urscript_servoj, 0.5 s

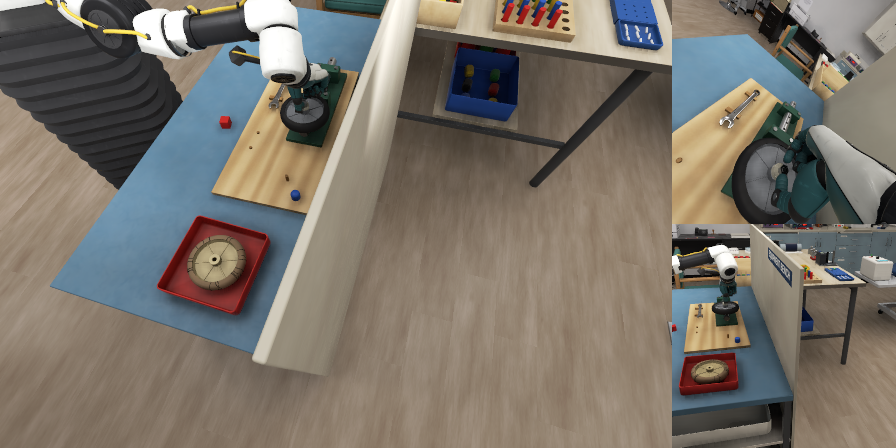R joints 52 33 46 57 -93 -76, 559 -445 112, 0 0 -100, 54 84 0, 7, tips 17 31 107, 18 63 108, 6 43 74, -10 40 66, -21 39 59. Torso joints 360. Base. Camera 465 -1047 647, 12 44 -89, 96 -29 -2
servoj([0.9112, 0.5792, 0.8002, 0.9960, -1.6152, -1.3231])
rq_move(235)
set_thumb([0.017, 0.031, 0.107])
set_index([0.018, 0.063, 0.108])
set_middle([0.006, 0.043, 0.074])
set_ring([-0.010, 0.040, 0.066])
set_little([-0.021, 0.039, 0.059])
set_torso([0.360])
set_base([0.000, 0.000, 0.0000])

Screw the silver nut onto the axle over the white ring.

servoj([0.9134, 0.5785, 0.7958, 0.9882, -1.6114, -1.3198])
rq_move(254)
set_thumb([0.017, 0.036, 0.107])
set_index([0.018, 0.058, 0.108])
set_middle([0.006, 0.043, 0.073])
set_ring([-0.010, 0.041, 0.065])
set_base([0.000, 0.000, 0.0002])
